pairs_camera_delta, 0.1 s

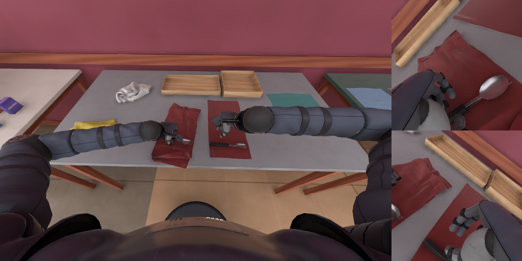R 108 3 554, -14 59 79, -11 -81 58, 23, tips 15 28 124, 24 66 126, 6 66 125, -10 40 66, -21 39 59. L -114 38 665, 0 59 81, -29 78 -56, 18, tips 17 -24 107, 17 -70 108, 7 -43 74, -10 -40 66, -22 -39 59. Base. Head 0 54. Camera 584, 0 -58 -81

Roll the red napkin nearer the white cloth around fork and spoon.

R: position x=+0 y=+0 z=+0 grip=-1 thumb thumb_x=+0 thumb_y=-1 thumb_z=+0 index index_x=+0 index_y=+0 index_z=+0 middle middle_x=+0 middle_y=+0 middle_z=+0 ring ring_x=+0 ring_y=+0 ring_z=+0 little little_x=+0 little_y=+0 little_z=+0 | L: position x=-4 y=-11 z=-18 rotation rx=+0.0 ry=+0.4 rz=-0.3 grip=-1 thumb thumb_x=+0 thumb_y=+0 thumb_z=+0 index index_x=+0 index_y=+0 index_z=+0 middle middle_x=+0 middle_y=+0 middle_z=+0 ring ring_x=+0 ring_y=+0 ring_z=+0 little little_x=+0 little_y=+0 little_z=+0 | base forward=+0 left=+0 turn_left=+0.0
